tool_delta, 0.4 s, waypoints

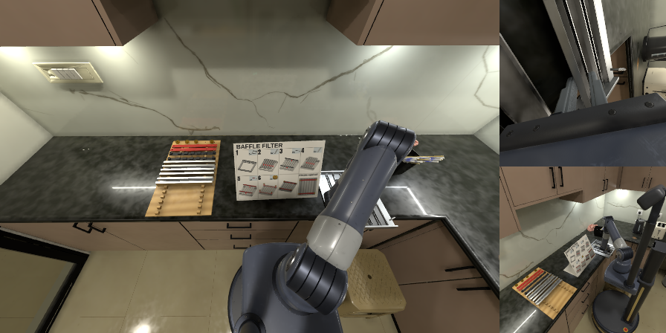R 535 759 327, 82 57 2, 57 -82 1, 21. Base. Head 0 52. Camera 787, 0 78 62, 100 0 0

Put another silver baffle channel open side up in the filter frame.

R500498503517500500499 B500500500 E498495
